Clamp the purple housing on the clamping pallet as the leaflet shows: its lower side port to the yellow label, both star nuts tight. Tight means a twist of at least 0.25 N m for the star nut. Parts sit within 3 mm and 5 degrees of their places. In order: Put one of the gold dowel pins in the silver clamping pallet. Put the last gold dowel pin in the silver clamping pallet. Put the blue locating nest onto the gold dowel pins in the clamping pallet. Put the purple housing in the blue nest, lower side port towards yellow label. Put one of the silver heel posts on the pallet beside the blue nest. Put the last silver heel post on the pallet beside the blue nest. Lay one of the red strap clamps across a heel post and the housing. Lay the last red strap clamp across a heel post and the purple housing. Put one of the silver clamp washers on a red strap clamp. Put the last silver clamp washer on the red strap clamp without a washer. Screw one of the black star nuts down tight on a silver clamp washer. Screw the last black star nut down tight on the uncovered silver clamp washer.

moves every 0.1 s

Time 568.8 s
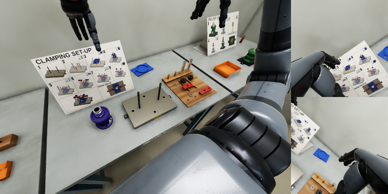C551 R554529372498600502444497583096t517487622i529606624m506607625r482607621e594559314 L448544356500600503555503417096t517513622i529394623m506393625r482393621e407516266 E467551

hold
R500498500 L500498500
R500493500e500494500 L500493500e500494500
R500487499e500487500 L500487499e500487500
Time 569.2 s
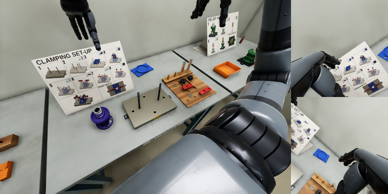C551 R554529372498600502444497583096t517487622i529606624m506607625r482607621e594560314 L448544356500600503555502417096t517513622i529394623m506393625r482393621e407517266 E467551

R500481499e500482500 L500482499e500482500
R500477499e500477500 L500477499e501479500
R500475500e500476500 L500475500e501477500
R500477500e500477500 L500477500e501478500
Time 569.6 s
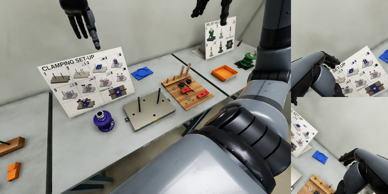C551 R554527372498600503444497583096t517487622i529606624m506607625r482607621e594559314 L448543356500600503556503417096t517513622i529394623m506393625r482393621e407517266 E467551

R500479500e500479500 L500479500e500479500
R500480500e500480500 L500480500e500480500
R499480500e500480500 L500480499e500480500
R499481500e500482500 L500481499e500481500
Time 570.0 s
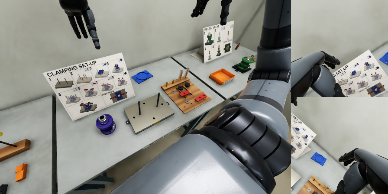C551 R554527372498600502444497583096t517487622i529606624m506607625r482607621e594559314 L448542355500600503555503417096t517513622i529394623m506393625r482393621e407517266 E467551

R500481499e500482500 L500481500e500481500
R500481499e500481500 L500480500e500481500
R500481500e500481500 L500480500e500481500
R500482500e500482500 L500482500e499481500
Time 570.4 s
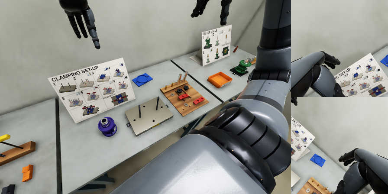C551 R554527372498600502444497583096t517487622i529606624m506607625r482607621e594559314 L448542356500600503555503417096t517513622i529394623m506393625r482393621e407517266 E467551

R500480500e500481500 L500481500e499480500
R500478500e500479500 L500479499e500479500
R500480500e500480500 L500480499e500480500
R500485499e500485499 L500485500e499482500
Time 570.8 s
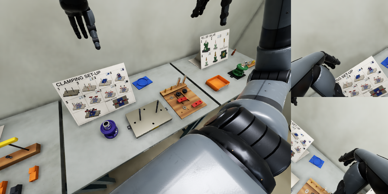C551 R554528372498600502444497583096t517487622i529606624m506607625r482607621e594559314 L448543356500600503555503417096t517513622i529394623m506393625r482393621e407517266 E467551

R500491499e500491499 L500491500e498488500
hold
hold
hold
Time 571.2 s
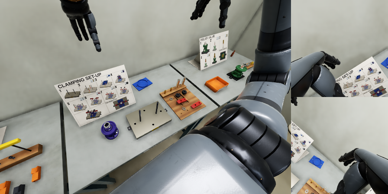C551 R554529372498600502444497583096t517487622i529606624m506607625r482607621e594560314 L448544355500600503555503417096t517513622i529394623m506393625r482393621e407517266 E467551

hold
hold
B500500499
B500500495
B500500489
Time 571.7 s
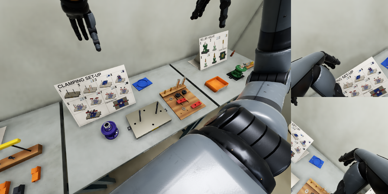C551 R554529372498600502444497583096t517487622i529606624m506607625r482607621e594559314 L448544356500600503555503417096t517513622i529394623m506393625r482393621e407517267 E467551

B500500482
B500500476
R502500500 B500500469
B500500464
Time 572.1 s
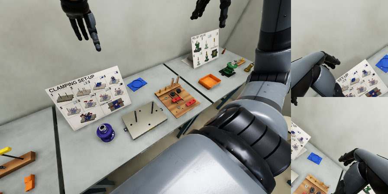C551 R554529372498600502444497583096t517487622i529606623m506607625r482607621e594559314 L448544356500600503555502417096t517513622i529394623m506393625r482393621e407517266 E467551

L501500500 B500500459
R501500499 L501500500 B500500454
B500500448
L501499500 B500500443
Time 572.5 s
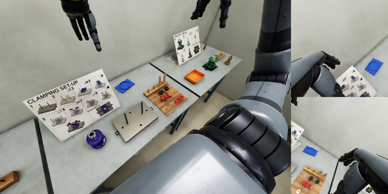C551 R554529372498600502444497583096t517487622i529606623m506607625r482607621e594560314 L448544356500600503555502417096t517513622i529394623m506393625r482393621e407517267 E467551

B500500439
B500500435
B500500431
R501499499 B500500427
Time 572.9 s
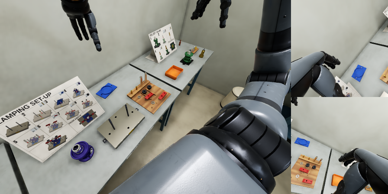C551 R554529372498600502444497583096t517487622i529606623m506607625r482607621e594560314 L449544356500600503555502417096t517513622i529394623m506393625r482393621e407517267 E467551

B500500424
L501500499 B500500422
B500500420
B500500417
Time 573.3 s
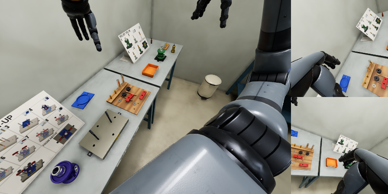C551 R555529372498600502444497583096t517487622i529606623m506607625r482607621e594560314 L449544356500600503555502417096t517513622i529394623m506393625r482393621e407517267 E467551

B500500416
B500500415
L501499499 B500500415
B500500415
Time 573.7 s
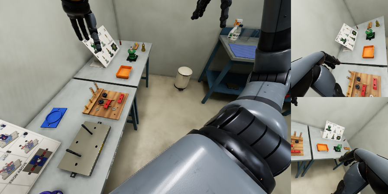C551 R555529372498600502444497583096t517487622i529606623m506607625r482607621e594560314 L449544356500600503555502417096t517513622i529394623m506393625r482393621e407517267 E467551

B500500416
B500500418
B500500419
B500500421
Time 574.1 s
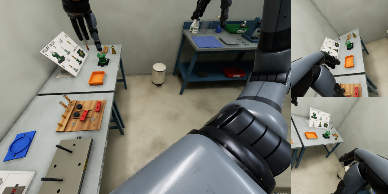C551 R555529372498600502444497583096t517487622i529606623m506607625r482607621e594560314 L449544356500600503555502417096t517513622i529394623m506393625r482393621e407516267 E467551

B500500424
B500500427
B500500430
B500500434
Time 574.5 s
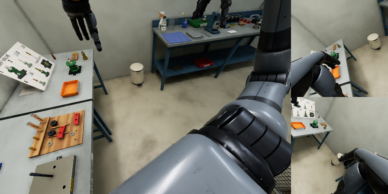C551 R555529372498600502444497583096t517487622i529606623m506607625r482607621e594560314 L449544356500600503555502417096t517513622i529394623m506393625r482393621e407516267 E467551

B500500439
L498500499 B500500444
B500500449
R498500500 B500500454
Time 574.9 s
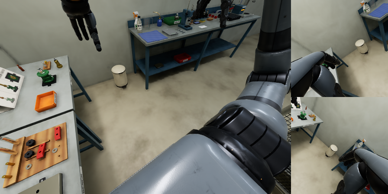C551 R555529372498600502444497583096t517487622i529606623m506607625r482607621e594560314 L449544356500600503555503417096t517513622i529394623m506393625r482393621e407517267 E467551

B500500459
B500500464
B500500470
B500500477
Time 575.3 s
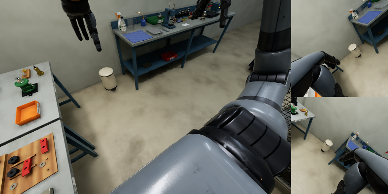C551 R554529372498600502444497583096t517487622i529606623m506607625r482607621e594560314 L449544356500600503555503417096t517513622i529394623m506393625r482393621e407517267 E467551

B500500483
R497499500 L497499499 B500500489
hold
B505500499
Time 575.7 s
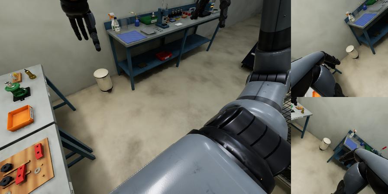C551 R554529372498600503444497583096t517487622i529606623m506607625r482607621e594559314 L448544356500600503555503417096t517513622i529394623m506393625r482393621e406516266 E467551

B514500500
L499501502 B526500500
B537500500
B546500500
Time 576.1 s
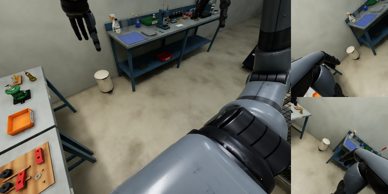C551 R554529372498600503444496583096t517487622i529606623m506607625r482607621e593560316 L448543356500600504555503417096t517513622i529394623m506393625r482393621e406517268 E467551

B553500500
B558500500
R500500499 B561500499
B560500499
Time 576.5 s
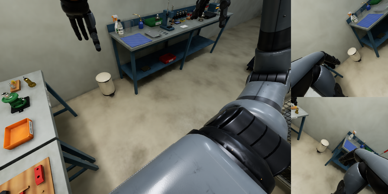C551 R554529372498600502444497583096t517487622i529606623m506607625r482607621e594559314 L448544356500600503555503417096t517513622i529394623m506393625r482393621e407517266 E467551

B558500498
B554500499
B547500499
B538500499
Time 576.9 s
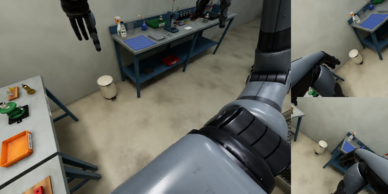C551 R554530372498600502444497583096t517487622i529606623m506607625r482607621e595559313 L448545355500600503555502417096t517513622i529394623m506393625r482393621e407516265 E467551

B529500499
B517500500
hold
B500500504
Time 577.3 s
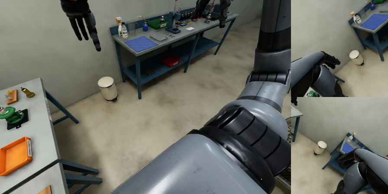C551 R554530372498600502444497583096t517487622i529606623m506607625r482607621e595559313 L448545355500600503555502417096t517513622i529394623m506393625r482393621e407516265 E467551

B500500510
B500500518
B500500525
R495501503 L495502502 B500500531
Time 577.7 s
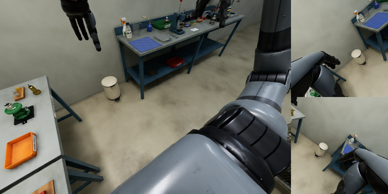C551 R554529372498600503444497583096t517487622i529606623m506607625r482607621e594560314 L448544356500600503555503417096t517513622i529394623m506393625r482393621e406516267 E467551

B500500536
B500500541
B500500546
R500499499 B499500551
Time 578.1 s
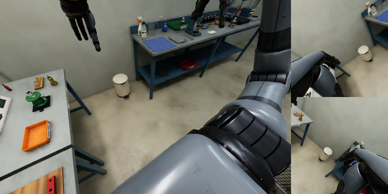C551 R554529372498600502444497583096t517487622i529606623m506607625r482607621e594559314 L448544355500600503555503417096t517513622i529394623m506393625r482393621e406517266 E467551

B500500556
B500500561
B500500566
L498500499 B500500570
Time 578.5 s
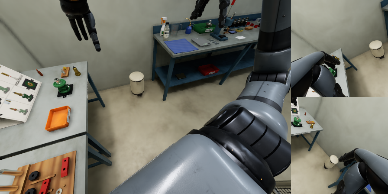C551 R554529372498600502444497583096t517487622i529606623m506607625r482607621e594559314 L448544355500600503555502417096t517513622i529394623m506393625r482393621e406517266 E467551

R499499498 B500500573
B500500575
B500500579
B500500581
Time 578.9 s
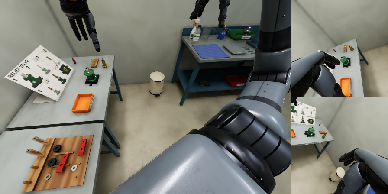C551 R554529372498600502444497583096t517487622i529606623m506607625r482607621e594559314 L448544355500600503555503417096t517513622i529394623m506393625r482393621e406517266 E467551

B500500583
B500500584
R499499499 B500500584
B500500584
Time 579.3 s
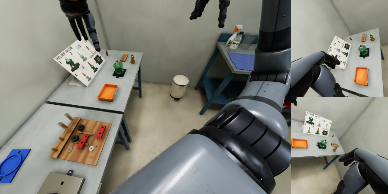C551 R553529372498600502444497583096t517487622i529606623m506607625r482607621e594559314 L448544355500600503555502417096t517513622i529394623m506393625r482393621e406517266 E467551

B500500584
B500500584
B500500583
B500500580
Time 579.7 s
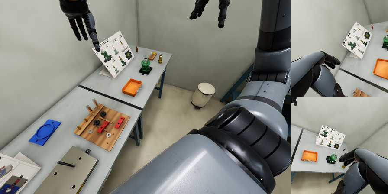C551 R553529372498600502444497583096t517487622i529606623m506607625r482607621e594559314 L448544355500600503555502417096t517513622i529394623m506393625r482393621e406517266 E467551

B500500577
B500500575
B500500573
B500500569
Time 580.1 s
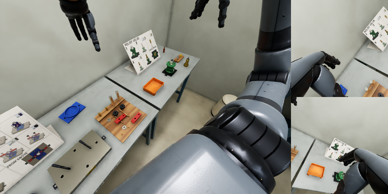C551 R553529372498600502444497583096t517487622i529606623m506607625r482607621e594559314 L448544355500600503555502417096t517513622i529394623m506393625r482393621e406517266 E467551

R501500499 B500500565
B500500560
B500500554
B500500550
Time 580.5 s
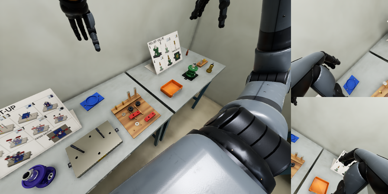C551 R554529372498600502444497583096t517487622i529606623m506607625r482607621e594559314 L448544355500600503555502417096t517513622i529394623m506393625r482393621e406517266 E467551

B500500545
L501500500 B500500539
R501499499 L501500500 B500500533
B500500527
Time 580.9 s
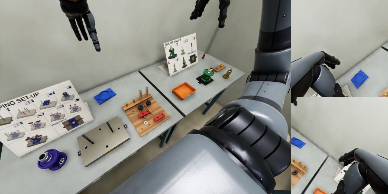C551 R554529372498600502444497583096t517487622i529606623m506607625r482607621e594559314 L448544355500600503555502417096t517513622i529394623m506393625r482393621e406517266 E467551

R502500500 B500500521
L502499500 B500500515
B500500509
R501500499
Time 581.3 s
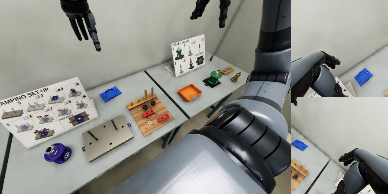C551 R554529372498600502444497583096t517487622i529606623m506607625r482607621e594559314 L448544356500600503555502417096t517513622i529394623m506393625r482393621e407517266 E467551

L501500500
hold
hold
hold
E504499
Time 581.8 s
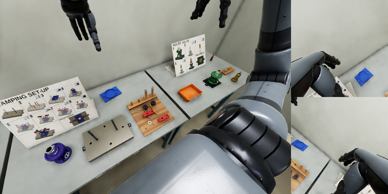C551 R554529372498600502444497583096t517487622i529606623m506607625r482607621e594559314 L448544356500600503555503417096t517513622i529394623m506393625r482393621e407517266 E467551

E524497
E554494
E583490
E597488
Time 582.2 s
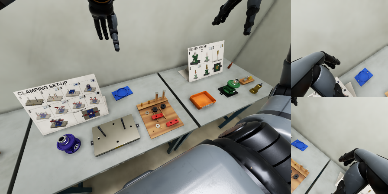C549 R579530359498600503461497592096t517487622i529606623m506607625r482607621e607560294 L472545362500600503539503408096t517513622i529394623m506393625r482393621e414517282 E477549

E590489
E563492
L499500500
hold
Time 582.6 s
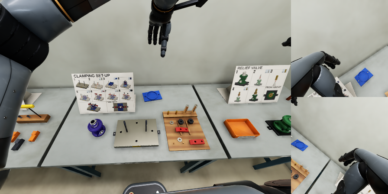C547 R614530326499600503491497600096t517487622i529606623m506607625r482607621e621561255 L513545362501600503508503400096t517513622i529394623m506393625r482393621e434518304 E495547

hold
hold
R499500500
hold
hold
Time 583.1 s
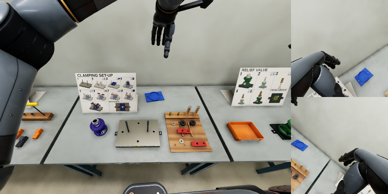C547 R615530324499600503493497600096t517487622i529606623m506607625r482607621e622561253 L515545362501600503507503400096t517513622i529394623m506393625r482393621e435518305 E496547

hold
Rr501487501
Rr503461495
Rr505440469
Rr504449452
